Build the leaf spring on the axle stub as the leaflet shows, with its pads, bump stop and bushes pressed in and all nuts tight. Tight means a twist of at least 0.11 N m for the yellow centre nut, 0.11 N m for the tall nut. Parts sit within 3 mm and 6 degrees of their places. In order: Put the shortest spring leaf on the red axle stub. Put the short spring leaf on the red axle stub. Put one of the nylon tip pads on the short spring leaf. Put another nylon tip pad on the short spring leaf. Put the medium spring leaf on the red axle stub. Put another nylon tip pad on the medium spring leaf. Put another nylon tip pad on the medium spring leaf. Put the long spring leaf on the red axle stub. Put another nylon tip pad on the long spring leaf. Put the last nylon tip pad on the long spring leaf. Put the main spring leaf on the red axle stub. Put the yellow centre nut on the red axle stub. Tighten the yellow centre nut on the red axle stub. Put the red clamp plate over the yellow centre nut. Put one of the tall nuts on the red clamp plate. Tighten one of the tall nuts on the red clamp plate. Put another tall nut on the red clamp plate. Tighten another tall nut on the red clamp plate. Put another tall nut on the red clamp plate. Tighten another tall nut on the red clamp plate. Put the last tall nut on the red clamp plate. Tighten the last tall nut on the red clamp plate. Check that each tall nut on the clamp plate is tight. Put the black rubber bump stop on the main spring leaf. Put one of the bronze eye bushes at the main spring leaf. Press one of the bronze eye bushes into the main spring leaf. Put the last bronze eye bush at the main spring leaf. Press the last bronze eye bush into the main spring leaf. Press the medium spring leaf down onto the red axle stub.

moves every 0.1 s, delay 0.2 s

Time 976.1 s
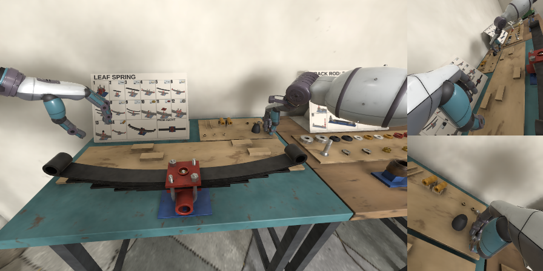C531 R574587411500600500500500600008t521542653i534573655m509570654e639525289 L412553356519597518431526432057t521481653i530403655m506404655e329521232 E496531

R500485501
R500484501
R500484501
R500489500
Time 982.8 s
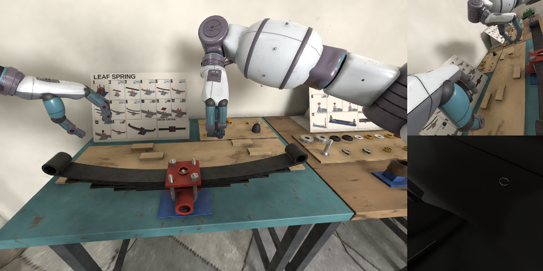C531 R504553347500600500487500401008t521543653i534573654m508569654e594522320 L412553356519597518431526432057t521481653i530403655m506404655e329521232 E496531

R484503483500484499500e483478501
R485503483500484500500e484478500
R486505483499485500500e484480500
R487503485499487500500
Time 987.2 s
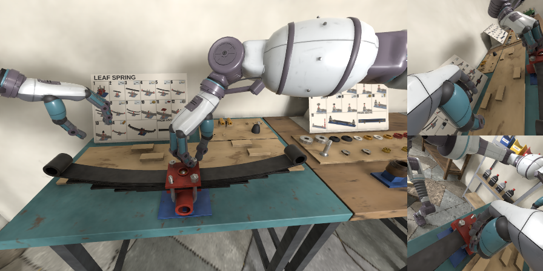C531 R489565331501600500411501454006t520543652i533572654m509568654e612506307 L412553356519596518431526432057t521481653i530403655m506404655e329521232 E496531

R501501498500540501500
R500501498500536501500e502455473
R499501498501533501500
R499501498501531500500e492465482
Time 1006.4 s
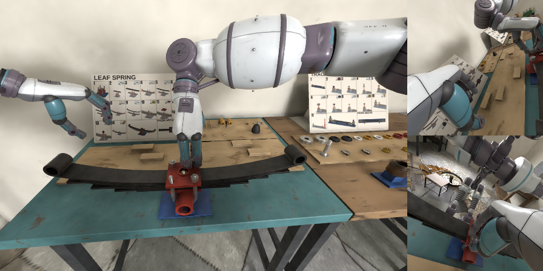C531 R489565331502600501483502402005t521543653i534571654m509569653e587501317 L412553356519596518431526432057t521481653i530403655m506404655e329522232 E496531

R500500498500552501500
R500500498500552501500e545493471
R499500497500551502500e538478467
R499499497500547502500
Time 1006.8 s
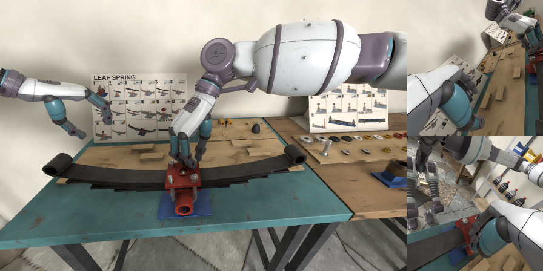C531 R489565331502600500420502440005t520544653i534571654m509569653e607506310 L412553356519596518431526432057t521481653i530403655m506404655e328522232 E496531

R499499498500543502500e519464469
R498500498500538502500
R498499497501533501500
R498499498501529501500
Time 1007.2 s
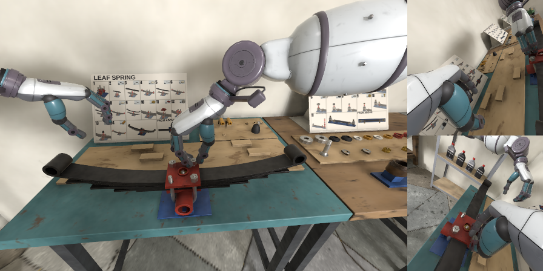C531 R489566331501600499400501503005t520543653i534570654m509569653e618495297 L412553356519596518431526432057t521481653i530403655m506404655e328522232 E496531

R498500498500527500500e493468483
R499500498500527500500e496484491
R499500498501528500500i499494498m500495498e498494498
R499500498501528501500e498502504
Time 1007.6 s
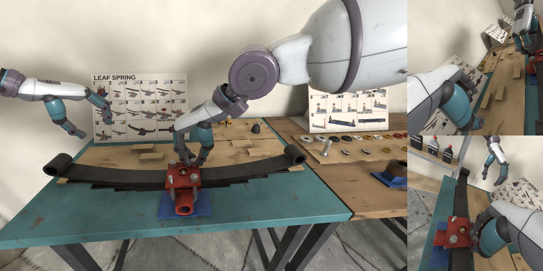C531 R489565331501600499410501543005t520544653i534570654m509569653e618479289 L412553356519597518431526432057t521481653i530403655m506404655e329521232 E496531

R498500499500530500500e496510511
R498500499500534500500e492519519
R498500499500539500500e486524527
R498500500501543500500t504517495m499493497e475525534
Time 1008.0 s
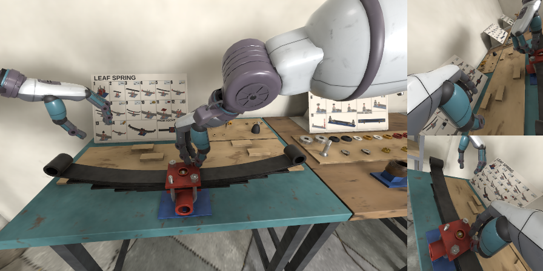C531 R489565331500600499436501577005t520544653i534571654m509570653e617480290 L412553356519597518431526432057t521481653i530403655m506404655e328521232 E496531

R498500500500548499500e459508533
R498500500500551499500
R498500500500552499500e439476519
R499500500501551498500
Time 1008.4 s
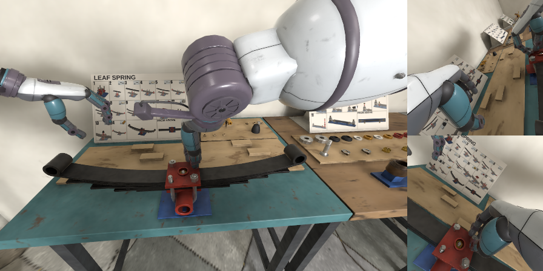C531 R489565331499600499496501600005t521545653i534571654m508569653e607488302 L412553356518597518431526432057t521481653i530403655m506404655e328522232 E496531

R500500501500551498500i498492497e441482513
R500500501500552498500
R500499501500552498500e452492509
R500499501500539498500
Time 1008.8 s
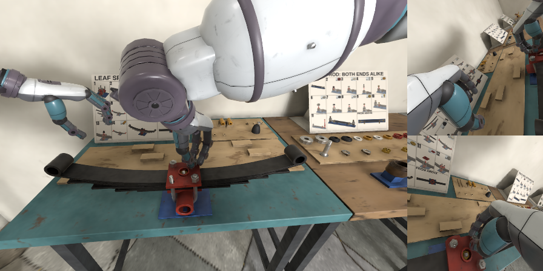C531 R489566331498600500564502576004t521545653i534571654m508569653e585481309 L412554356519597518431526432057t521481653i530403655m506404655e329522232 E496531

R501499501500519498500
hold
hold
Rt503516495m500496498
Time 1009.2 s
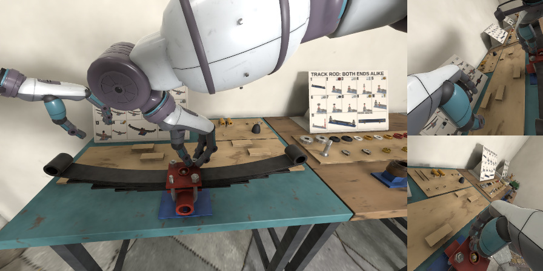C531 R489566331500600500591500541004t521544653i534571654m508568653e572479311 L412553356519597518431526432057t521481653i530403655m506404655e329522232 E496531

Rt501508498i499496499m500498499
Rt500499500i500501500m499500500
Rm500501500
Ri500501500
Rt500500499i500501500m501502500
Ri500502500m500502500
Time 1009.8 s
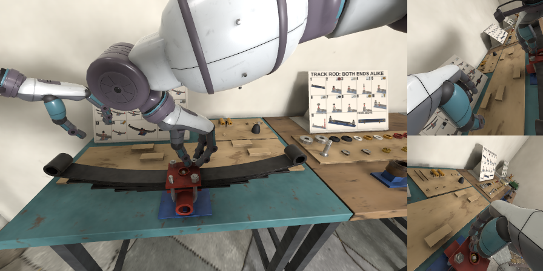C531 R489565331500600500591500541008t521542653i535572654m508569653e571479311 L412553356519596518431526432057t521481653i530403655m506404655e329522232 E496531

Rt500496499i500506499m500507500
R500500500t501495500i499507500m500508501
Rt501495500i499505500
Rt501497501i499502501
Rt500498501m501502501
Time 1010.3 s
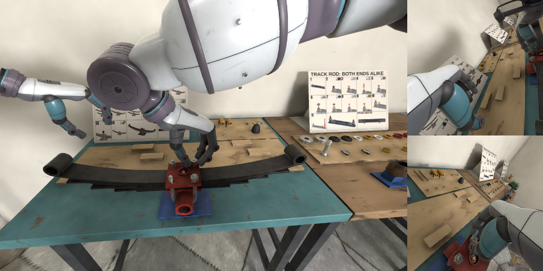C531 R489565331500600500591500541017t521539653i534577654m508575653e571479311 L412553356519597518431526432057t521481653i530403655m506404655e329522232 E496531

R500500500t500499501
R500500500500486500500
R500499500500464500500t499499500e527501494
R500499500500449501500
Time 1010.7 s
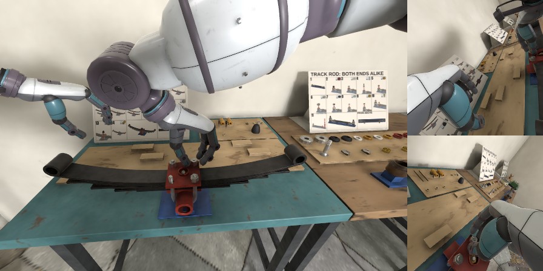C531 R489565331500600500591500543021t522538653i533579655m509579655e571478311 L412553356519597518431526432057t521481653i530403655m506404655e329522232 E496531

R501499499500445501500e553510489
R501500499500445501500
R500501498500444501500e563522484
R501501499500446501500
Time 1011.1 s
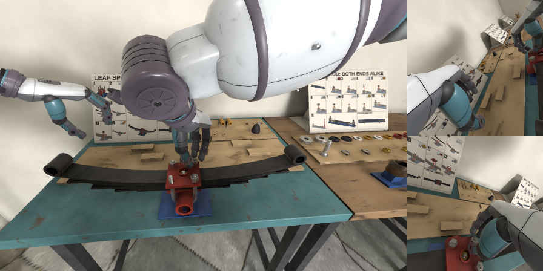C531 R489565331501600499541500591020t522539653i533579655m509579655e586481309 L412553356519596519431526432057t521481653i530403655m506404655e329522232 E496531

R501500500501449502500e559531481
R501499500500452502500
R501499500500456502500
R500500501499459502500e532527488
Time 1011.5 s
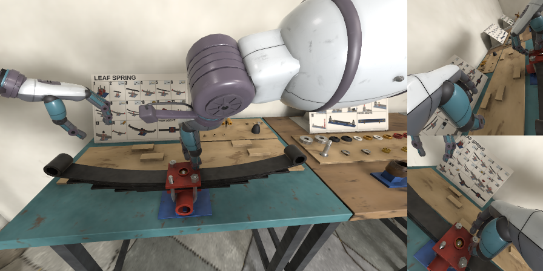C531 R489565331502600500466501594022t521537653i533579655m509579655e610491302 L412553356519596518431526432057t521481653i530403655m506404655e329522232 E496531

R500501501499461502500
R500499501499462502500e518532499
R500499501499463502500e511540506
R501501501499463501500
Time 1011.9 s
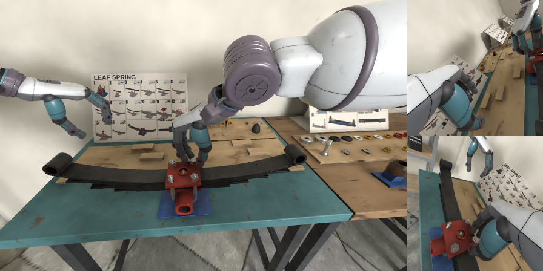C531 R489565331501600500419501559022t521537653i533579655m509579655e623501297 L412553356519596518431526432057t521481653i530403655m506404655e329522232 E496531

R501502501499462501500
R499499501499462501500
R499500500499459500500e483523519
R499500499499455500500
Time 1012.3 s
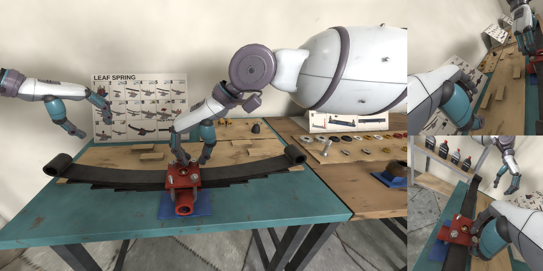C531 R489565331500600501400500509022t521537653i533579655m509579655e624516301 L412553356519597518431526432057t521481653i530403655m506404655e329522232 E496531

R500501499499451499500e466520527
R500502500499448499500
R499502500499446499500e450511530
R499501500499445498500e446502528
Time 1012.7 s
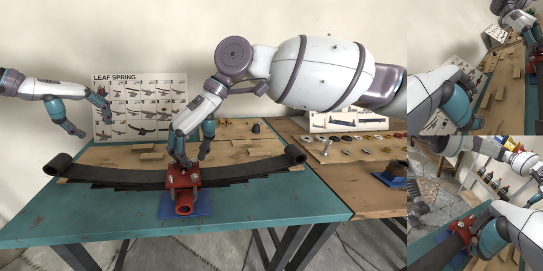C531 R489564331499600501416500446022t521537653i533579655m509579655e615525310 L412553356518597518431526432057t521481653i530403655m506404655e329522232 E496531

R499499500500444498500e445493524
R499499500500444498500e445493521
R499499500500444498500e449478515
R499502501501445498500e455455507
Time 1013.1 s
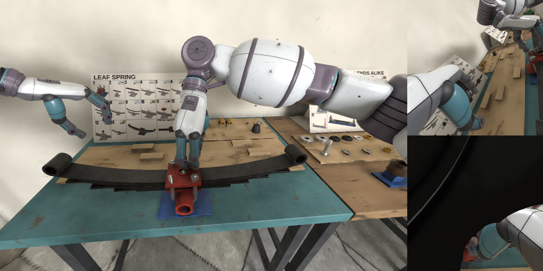C531 R489564331498600500481500402022t521537653i533579655m509579655e595528320 L412553356519597518431526432057t521481653i530403655m506404655e329522232 E496531

R499501501501445498500e460434497
R499501500501445498500e463431491
R500500499501453498500e471449491
R500499500501473498500
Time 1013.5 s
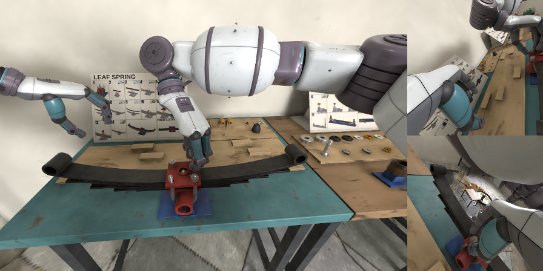C531 R489564331498600500557501418022t521537653i533579655m509579655e578511323 L412553356519597518431526432057t521481653i530403655m506404655e329521232 E496531

hold
R501501501
hold
Rt500503500i500497500m500497500
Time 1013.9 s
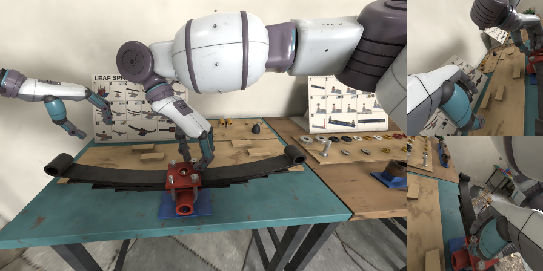C531 R489565331500600500581500441022t521537653i533579655m509579655e570500322 L412553356519597518431526432057t521481653i530403655m506404655e329522232 E496531

Rt500505500i500495500m500495500
Ri500495500m500495500
Rt500504500i500495500m500494500
Rt500499500i500495500m500495500
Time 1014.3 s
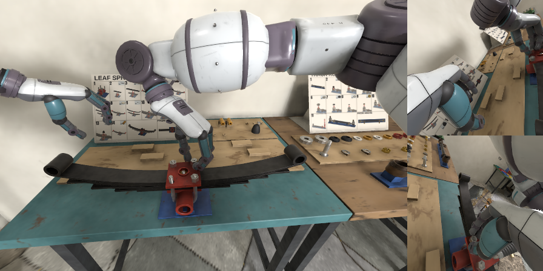C531 R489565331500600500581500441015t521540653i533576655m509576655e570499322 L412553356519596518431526432057t521481653i530403655m506404655e329522232 E496531

Ri500494500m500494500
Rt500503499i500499499m500499499
Rt501510498i499496498m499496498
Rt502517495i499494497m499494496
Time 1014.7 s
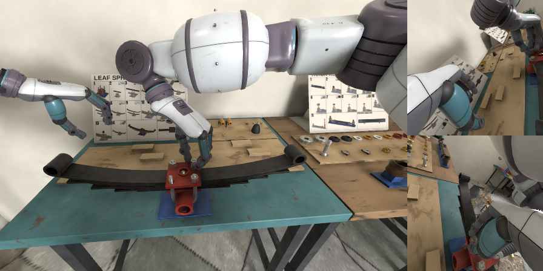C531 R489565331500600500581500441011t521539653i534571655m509570655e570499322 L412553356519596518431526432057t521481653i530403655m506404655e329522232 E496531

Rt502518494i498492497m499492496
R501500500500507500500t502517495i498491497e502498499
R501500500500526500500m500495498e509497497
R501500499500543500500e518498495
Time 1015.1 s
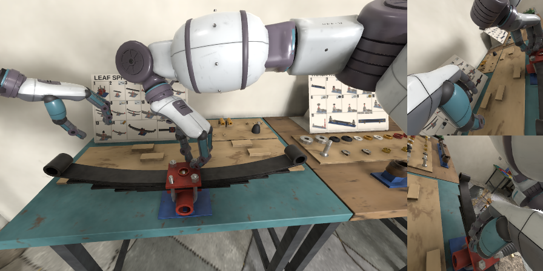C531 R489565331500600500580500441006t522543653i534571654m509568653e570499321 L412554356519597518431526432057t521481653i530403655m506404655e329522232 E496531

R501500499500551500500e527500494
R501500499500552501500e534499491
R501500498500552501500e541507491
R501500498499552501500e548525493
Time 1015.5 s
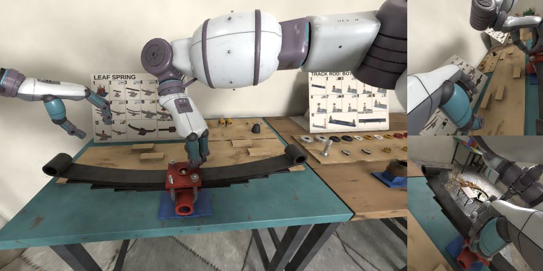C531 R489565331501600501532500405006t521543653i534571654m509568653e576498320 L412553356519596518431526432057t521481653i530403655m506404655e329522232 E496531

R501501499499552501500e551526490
R501501499499551502500e553521484
R501500498500551502500e552514479
R501501498500552501500
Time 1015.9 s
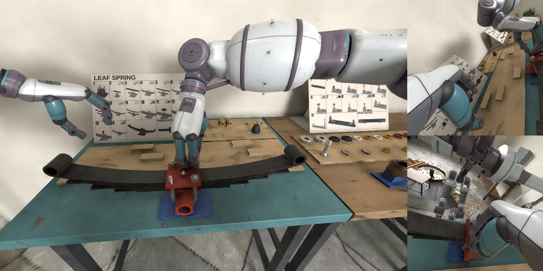C531 R489566331502600500459501409006t521542653i533570654m509567653e594504316 L412554356519596518431526432057t521481653i530403655m506404655e328522232 E496531

R501501498500552501500e543486469
R500501498500550502500
R500500498500546502500e527469467
R501500498500542502500t502518494m500497499
